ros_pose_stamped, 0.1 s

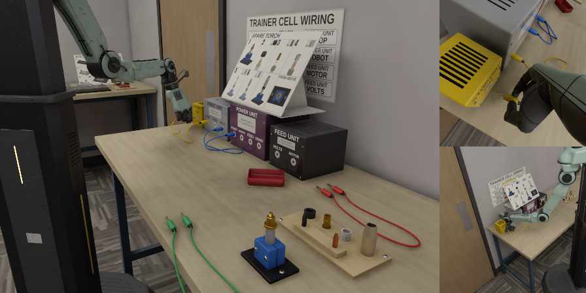R 577 -279 39, 43 6 -90, -71 -60 -38, 1, tips 23 41 129, 24 69 130, 8 54 76, -14 52 67. Base. Camera -943 -657 430, 94 13 -32, 13 -99 -1
pose: {position: {x: 0.5774, y: -0.2787, z: 0.0392}, orientation: {x: -0.875, y: 0.430, z: -0.182, w: 0.126}}
gripper: {position: 0.0012}
thumb: {thumb_x: 0.0232, thumb_y: 0.0412, thumb_z: 0.1287}
index: {index_x: 0.0243, index_y: 0.0689, index_z: 0.1300}
middle: {middle_x: 0.0082, middle_y: 0.0541, middle_z: 0.0758}
ring: {ring_x: -0.0136, ring_y: 0.0519, ring_z: 0.0668}
base: {forward: 0.0000, left: 0.0000, turn_left: 0.000}

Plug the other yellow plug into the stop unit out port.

pose: {position: {x: 0.5774, y: -0.2786, z: 0.0390}, orientation: {x: -0.875, y: 0.430, z: -0.181, w: 0.126}}
gripper: {position: 0.0000}
thumb: {thumb_x: 0.0248, thumb_y: 0.0486, thumb_z: 0.1252}
index: {index_x: 0.0258, index_y: 0.0619, index_z: 0.1266}
middle: {middle_x: 0.0082, middle_y: 0.0541, middle_z: 0.0749}
ring: {ring_x: -0.0136, ring_y: 0.0523, ring_z: 0.0668}
base: {forward: 0.0000, left: 0.0000, turn_left: 0.001}
